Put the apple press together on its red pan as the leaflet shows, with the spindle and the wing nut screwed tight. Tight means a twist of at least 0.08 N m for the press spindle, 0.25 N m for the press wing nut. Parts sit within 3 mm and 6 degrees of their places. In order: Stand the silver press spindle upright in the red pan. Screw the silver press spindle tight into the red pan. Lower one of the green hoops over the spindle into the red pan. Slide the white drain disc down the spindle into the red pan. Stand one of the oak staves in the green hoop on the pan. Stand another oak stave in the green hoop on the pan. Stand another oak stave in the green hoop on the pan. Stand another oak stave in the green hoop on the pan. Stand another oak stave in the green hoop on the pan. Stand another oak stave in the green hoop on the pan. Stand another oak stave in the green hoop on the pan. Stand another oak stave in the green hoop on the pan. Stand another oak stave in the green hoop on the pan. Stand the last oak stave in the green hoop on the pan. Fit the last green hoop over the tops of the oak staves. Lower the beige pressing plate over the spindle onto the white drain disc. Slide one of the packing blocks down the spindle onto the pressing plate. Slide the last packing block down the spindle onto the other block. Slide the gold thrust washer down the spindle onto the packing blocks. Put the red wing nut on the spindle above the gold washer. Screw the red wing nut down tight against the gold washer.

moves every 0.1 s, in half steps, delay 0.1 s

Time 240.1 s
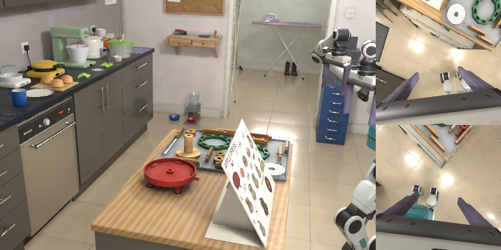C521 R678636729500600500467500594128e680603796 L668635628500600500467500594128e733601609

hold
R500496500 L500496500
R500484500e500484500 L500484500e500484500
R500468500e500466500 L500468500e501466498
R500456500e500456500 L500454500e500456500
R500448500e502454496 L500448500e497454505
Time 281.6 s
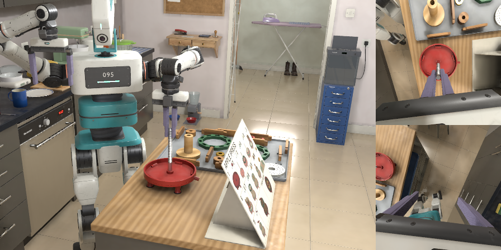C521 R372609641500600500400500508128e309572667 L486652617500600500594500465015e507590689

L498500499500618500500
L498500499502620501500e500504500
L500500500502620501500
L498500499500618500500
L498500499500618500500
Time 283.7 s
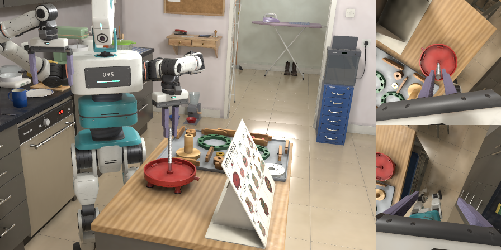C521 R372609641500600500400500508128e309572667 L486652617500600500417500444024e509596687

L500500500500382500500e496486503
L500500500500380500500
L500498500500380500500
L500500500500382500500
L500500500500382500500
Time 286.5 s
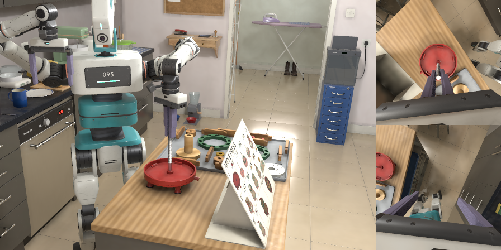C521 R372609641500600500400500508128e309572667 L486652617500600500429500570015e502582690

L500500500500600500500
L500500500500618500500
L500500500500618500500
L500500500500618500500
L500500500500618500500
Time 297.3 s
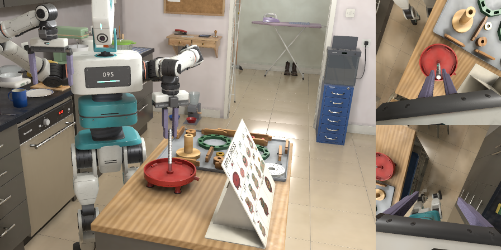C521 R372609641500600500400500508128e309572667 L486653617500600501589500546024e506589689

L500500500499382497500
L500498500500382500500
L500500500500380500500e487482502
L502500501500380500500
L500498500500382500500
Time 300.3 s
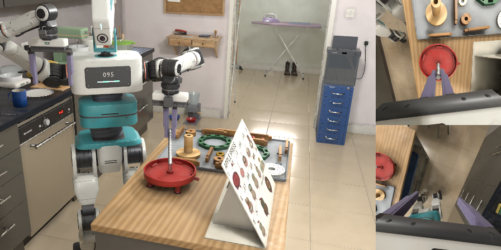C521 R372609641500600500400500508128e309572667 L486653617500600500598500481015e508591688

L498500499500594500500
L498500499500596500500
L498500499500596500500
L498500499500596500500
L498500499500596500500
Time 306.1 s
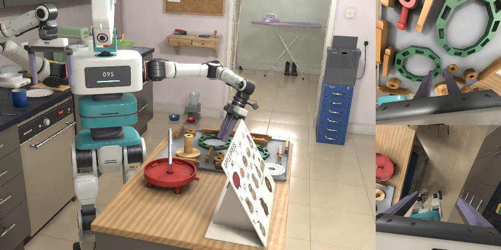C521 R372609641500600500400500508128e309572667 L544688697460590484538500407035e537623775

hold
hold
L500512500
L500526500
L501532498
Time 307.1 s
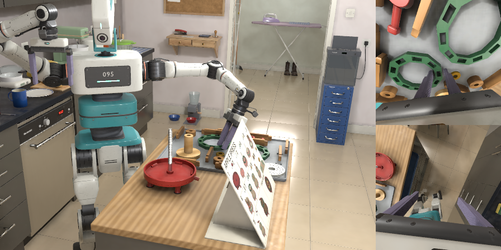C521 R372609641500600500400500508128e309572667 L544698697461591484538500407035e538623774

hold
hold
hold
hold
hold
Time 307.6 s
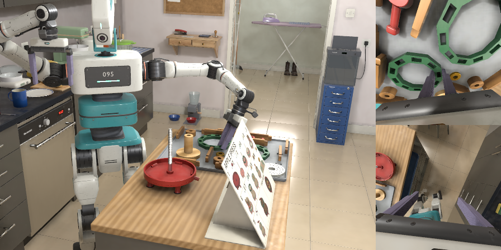C521 R372609641500600500400500508128e309572667 L544698697461591484538500407022e538623774

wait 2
L500478500
L501452498
L494426490502498501500
L486408479502496501500
L480396465502496501500
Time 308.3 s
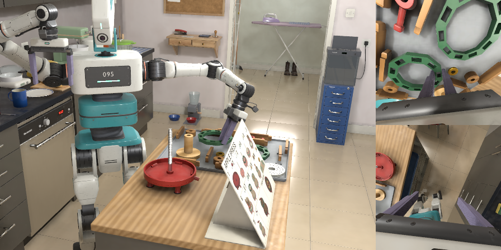C521 R372609641500600500400500508128e309572667 L544689696461591483538500408022e537623775

L474392455502494501500
L469392443502492501500
L468396437500490500500
L466400432500490500500
L464406428500490500500
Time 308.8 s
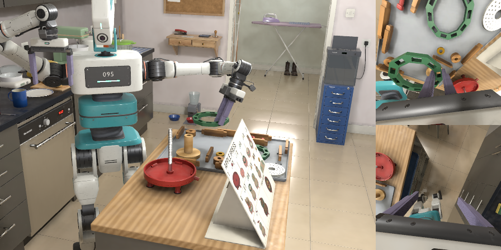C521 R372609641500600500400500508128e309572667 L537661683463591481545500411022e540618765

L459414419500488500500
L457422411500486500500e500452420
L454434405500486500500e493448417
L451444401500486500500e486450415
L448458395500484500500e480458414
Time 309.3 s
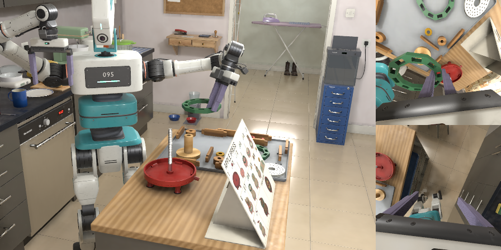C521 R372610641500600500400500508128e309572667 L525637657466591477556500417022e541604739

L447468392499482502500e474460413
L446482389499484502500e467466414
L446492389497484501500
L446506389498484499500
L448516390499482502500
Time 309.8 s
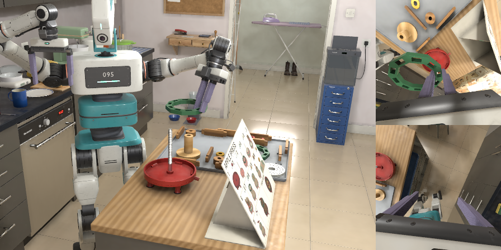C521 R372610641500600500400500508128e309572667 L512632630469591472567500426022e534596719

L449532396499484502500
L456546408497486501500
L476564444
L494580481499496502500
L503588499
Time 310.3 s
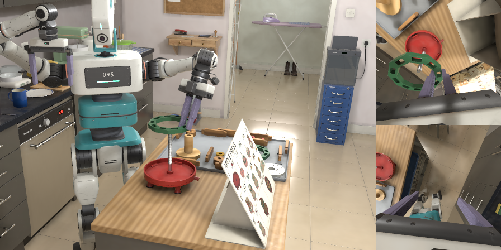C521 R372610640500600500400500508128e309572667 L499644605473591468576500436022e524599700

L504590502e516534509
L501588503e513534505
L501588503e510534503
L501586503
L501582503
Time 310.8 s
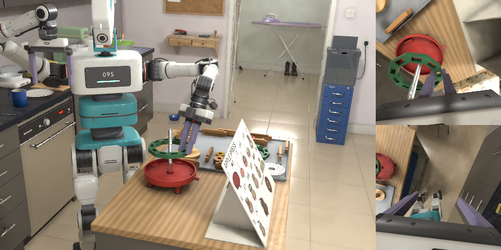C521 R372610641500600500400500508128e309572667 L500666605473591467577500436022e526607701

L499566502
L499550502
L499524502
L501506503
hold
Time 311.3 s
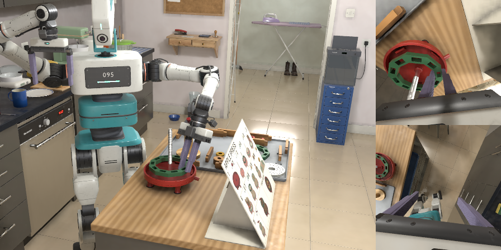C521 R372609641500600500400500508128e309572667 L500683605473591467577500436022e527614701

hold
hold
L499500502
L499504502501502503500
L498508504
L496510503501500503500
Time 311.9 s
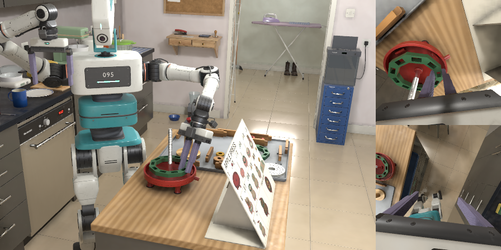C521 R372609641500600500400500508128e309572667 L500684605472591468576500435022e527614701

L499508502
L499508502
L499506502
L499508502
L500508500
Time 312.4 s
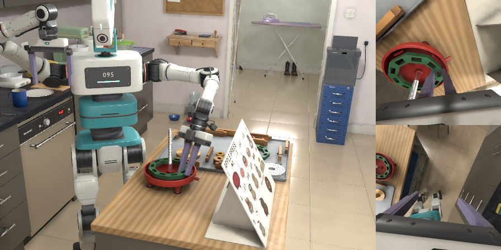C521 R372609641500600500400500508128e309572667 L500686605472590468576501436022e527615701

L500508500
L499506502
L499508502
L500508500
L500506500
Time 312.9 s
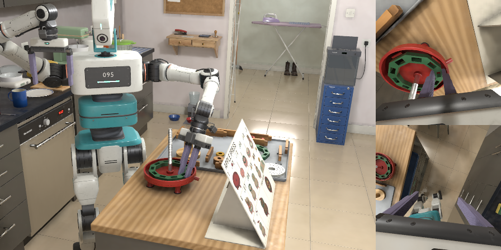C521 R372609641500600500400500508128e309572667 L500689605472590468576501436022e527617701

hold
hold
L500498500
hold
hold
hold
L500500500500500500514
L500500500500500500505
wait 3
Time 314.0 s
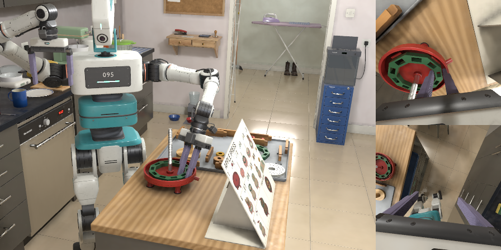C521 R372609641500600500400500508128e309572667 L500689605472590468576501435027e527617701

hold
L501494503
L503474506
L510458519502496501500
L523456546504488500500
L539466575506478497500
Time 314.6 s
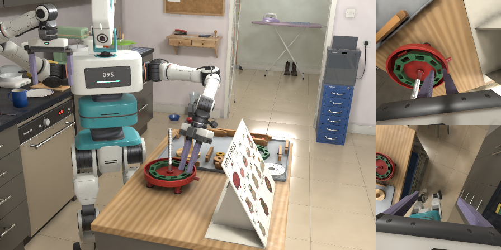C521 R372610641500600500400500508128e309572667 L501683609473591468578501437027e529615703

L550484597508468498500
L558498608508462498500
L563506611508460498500
L569508608508458498540
L577510602508456498540
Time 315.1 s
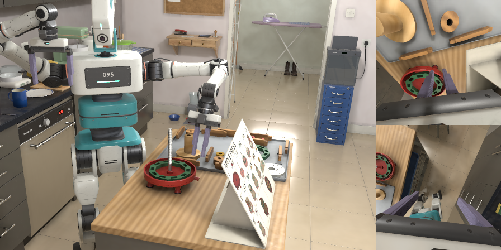C521 R372609641500600500400500508128e309572667 L516680636486593466594502466027e540611729

L585510596506452497540
L599512582505450496540
L610512566502448496540
L620514542500448496540
L627514513497448496523
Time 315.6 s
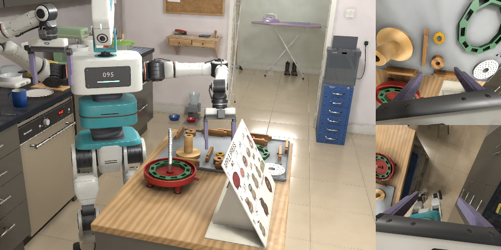C521 R372609641500600500400500508128e309572667 L542683658504594467599500512113e542617754

L626514486496452495500
L623512466496456495500e502486454
L620510451494460494500e500482436
L613510442491464495500e499486422
L604510442491470495500
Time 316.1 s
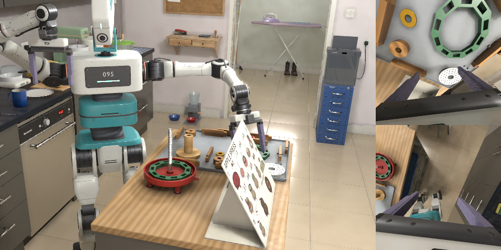C521 R372610641500600500400500508128e309572667 L575686652521592468586499552125e542615748

L587508447491474495500
L566504458494480494500
L540502472496488495500
L517500484
hold
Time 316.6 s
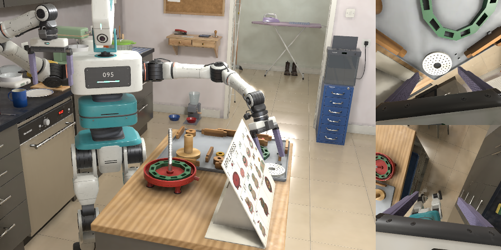C521 R372609641500600500400500508128e309572667 L593688641529590468574500567125e540615730

L501500498
hold
hold
L500512496
L501524494
L500532496
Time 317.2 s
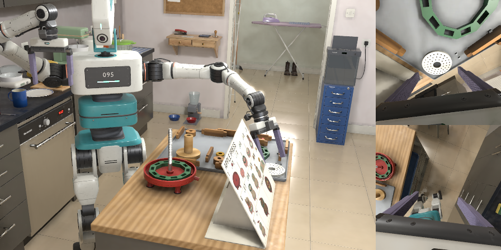C521 R372609641500600500400500508128e309572667 L594690641529590467574500567125e540616728

L501532498
L500530500
L500524500
L500514500
L500504500500500500460
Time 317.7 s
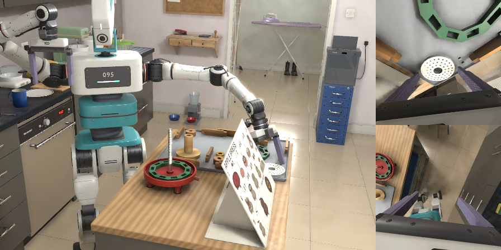C521 R372609641500600500400500508128e309572667 L594697640529590468574500567125e540619727

L500500500500500500460
L500500500500500500460
L500500500500500500460
L500500500500500500490
L500500500500500500490
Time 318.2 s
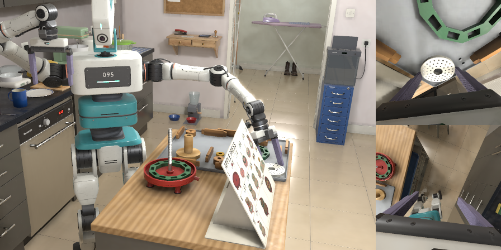C521 R372609641500600500400500508128e309572667 L594698640529590467574500567108e540619727

L500500500500500500490
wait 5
L500478500
L496456503
L482436513502506501500
L461430527505514503500
L436432543508522502500
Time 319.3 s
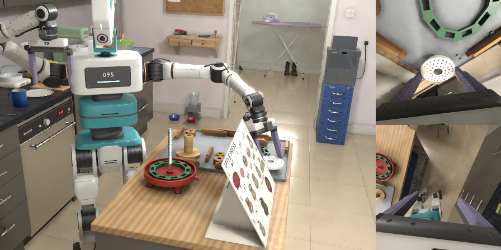C521 R372610641500600500400500508128e309572667 L591687642528590467577499564108e541616730

L418438556510528503500
L410440558510534503500
L405440554512536504500
L400440546511538506500
L396438537511542506500
